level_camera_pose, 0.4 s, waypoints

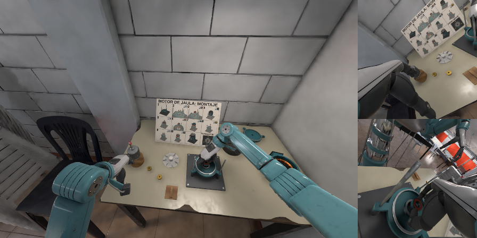R 142 587 344, 0 100 0, -93 0 -36, 15, tips 17 25 107, 17 67 108, 6 44 63. L -202 465 221, 0 100 0, 4 0 -100, 96, tips 15 12 123, 21 -106 124, 4 -106 125. Base. Camera 1430, 0 63 78, 100 0 0
R535647336500600500407500464015t500500500i500500500m500500500 L450616305500600500504500400096t500500500i500500500m500500500 B500500500

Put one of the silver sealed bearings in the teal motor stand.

R536648336500600500407500464000t500506498i501492497
